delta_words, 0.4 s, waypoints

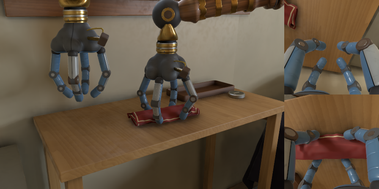R 68 277 722, 0 100 0, -91 0 42, 84, tips 0 -52 179, 52 0 179, 0 52 179, -52 0 179. L -165 189 657, 0 100 0, 1 0 -100, 45, tips 0 32 179, 32 0 179, 0 -32 179, -32 0 179. Base. Camera 1059, 0 29 96, 100 1 0

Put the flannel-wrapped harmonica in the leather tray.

R left 1 down 1 tipaway 0 close 33t500516500i485500500m500484500r514500500 L right 0 open 1t500499500i500500500m500500500r500500499 B500500500
